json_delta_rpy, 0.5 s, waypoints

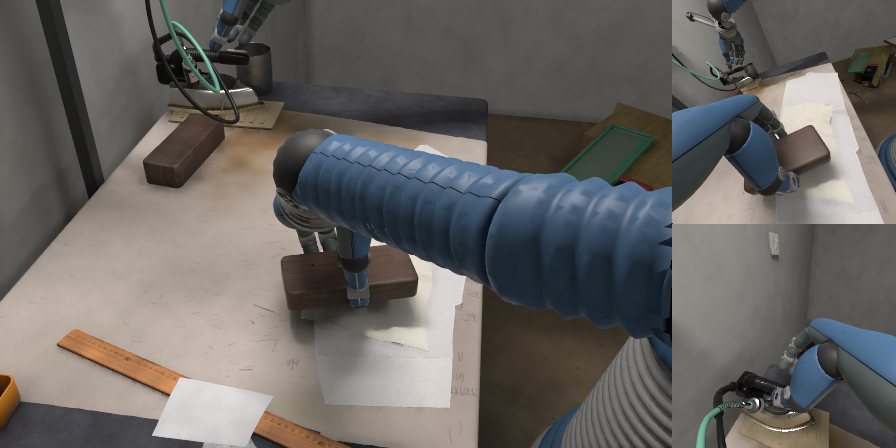R 1040 -412 974, 55 0 -83, 9 -99 6, 45, tips 26 39 198, 37 110 200, 7 110 200, -22 112 193. L 656 174 873, -14 -8 -99, -37 93 -3, 82, tips 27 -21 198, 37 -128 199, 7 -129 199, -22 -129 194. Camera 533 898 1497, 16 -79 -60, -98 -19 0

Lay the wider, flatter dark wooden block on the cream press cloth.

{"right": {"position": {"x": -0.2, "y": 0.1, "z": 0.2}, "grip": 0.29, "thumb": {"thumb_x": -0.2, "thumb_y": 0.1, "thumb_z": 0.4}, "index": {"index_x": 0.0, "index_y": 0.4, "index_z": 0.2}, "middle": {"middle_x": 0.0, "middle_y": -0.1, "middle_z": 0.1}, "ring": {"ring_x": 0.0, "ring_y": -0.1, "ring_z": 0.0}}, "left": {"position": {"x": -45.2, "y": 15.6, "z": -13.9}, "rotation": {"roll": 0.0, "pitch": 0.7, "yaw": -19.1}, "grip": 0.44, "thumb": {"thumb_x": 0.3, "thumb_y": -36.0, "thumb_z": -6.6}, "index": {"index_x": -0.3, "index_y": 21.5, "index_z": -2.9}, "middle": {"middle_x": -0.3, "middle_y": 11.3, "middle_z": -2.0}, "ring": {"ring_x": -0.4, "ring_y": 5.3, "ring_z": -1.0}}}
